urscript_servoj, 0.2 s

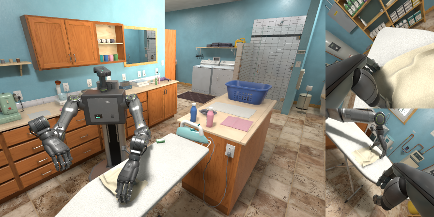R joints 73 10 67 41 -102 -28, 798 -50 1004, 4 -2 -100, 50 86 0, 28, tips 18 33 148, 25 78 149, 4 78 149, -15 79 145, -33 81 130. L joints 65 25 51 36 -81 -26, 898 293 896, 5 5 -100, -87 50 -2, 101, tips 17 5 148, 25 -114 150, 5 -115 149, -15 -111 145, -33 -112 128. Torso joints 589. Camera 1574 435 1611, -93 6 -36, 7 100 -1
servoj([1.2663, 0.1721, 1.1635, 0.7186, -1.7757, -0.4909]) # right
rq_move(193) # right
set_thumb([0.018, 0.033, 0.148]) # right
set_index([0.025, 0.078, 0.149]) # right
set_middle([0.004, 0.078, 0.149]) # right
set_ring([-0.015, 0.079, 0.145]) # right
set_little([-0.033, 0.081, 0.130]) # right
servoj([1.1385, 0.4294, 0.8960, 0.6238, -1.4081, -0.4480]) # left
rq_move(28) # left
set_thumb([0.017, 0.005, 0.148]) # left
set_index([0.025, -0.114, 0.150]) # left
set_middle([0.005, -0.115, 0.149]) # left
set_ring([-0.015, -0.111, 0.145]) # left
set_little([-0.033, -0.112, 0.128]) # left
set_torso([0.589])

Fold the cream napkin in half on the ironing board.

servoj([1.2677, 0.1719, 1.1599, 0.7182, -1.7745, -0.4920]) # right
rq_move(194) # right
set_thumb([0.018, 0.032, 0.147]) # right
servoj([1.1242, 0.4319, 0.9058, 0.6319, -1.4010, -0.4492]) # left
rq_move(63) # left
set_thumb([0.018, 0.000, 0.149]) # left
set_index([0.025, -0.113, 0.149]) # left
set_middle([0.005, -0.114, 0.149]) # left
